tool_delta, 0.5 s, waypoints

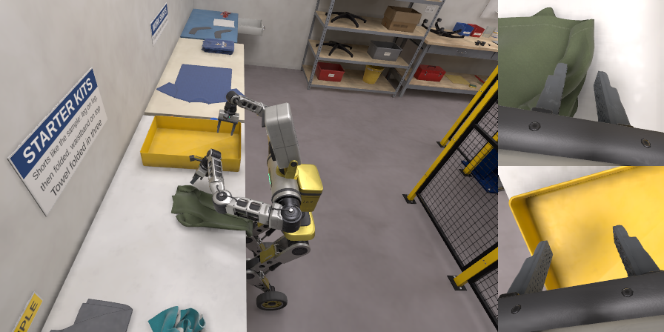R -36 957 1285, -15 98 -15, -99 -15 1, 70. L -184 1116 1041, -50 86 -3, 16 13 98, 32. Base. Camera 2010, 7 68 73, 99 -11 0

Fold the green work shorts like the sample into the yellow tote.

R500500500 L501471437492491499523 B500500500
